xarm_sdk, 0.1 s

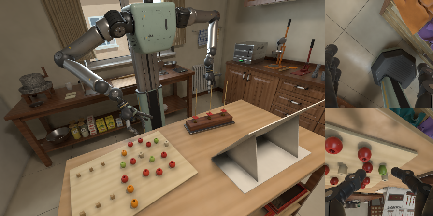R 357 -323 920, 49 23 -84, -43 90 0, 41, tips 0 -31 145, 23 101 131, 0 28 147, -23 103 129. L 207 440 885, 17 2 -99, 49 -87 7, 126, tips 0 76 145, 23 -74 147, 0 -74 147, -23 -74 147. Base. Camera 1011 -546 1431, -75 44 -50, 55 83 -9
right.set_servo_cartesian([357.4, -323.3, 919.7, 180.0, 33.1, -154.8])
right.set_gripper_position(277)
right.move_thumb(0.0, -30.6, 145.3)
right.move_index(23.0, 101.1, 130.6)
right.move_middle(0.0, 28.2, 146.7)
right.move_ring(-23.0, 103.1, 128.6)
left.set_servo_cartesian([207.3, 440.2, 885.3, 176.0, -8.8, 30.3])
left.set_gripper_position(850)
left.move_thumb(0.0, 75.7, 144.9)
left.move_index(23.0, -74.1, 146.5)
left.move_middle(0.0, -74.1, 146.5)
left.move_ring(-23.0, -74.1, 146.5)
base.move(0.0, 0.0, 0.0)

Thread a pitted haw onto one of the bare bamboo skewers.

right.set_servo_cartesian([357.3, -326.4, 919.3, 179.9, 33.0, -153.8])
right.move_thumb(0.0, -30.3, 145.2)
right.move_index(23.0, 102.9, 128.9)
right.move_middle(0.0, 28.4, 146.7)
right.move_ring(-23.0, 103.4, 129.1)
left.set_servo_cartesian([207.1, 440.3, 885.3, 176.0, -8.8, 30.3])
base.move(0.0, -0.1, 0.0)
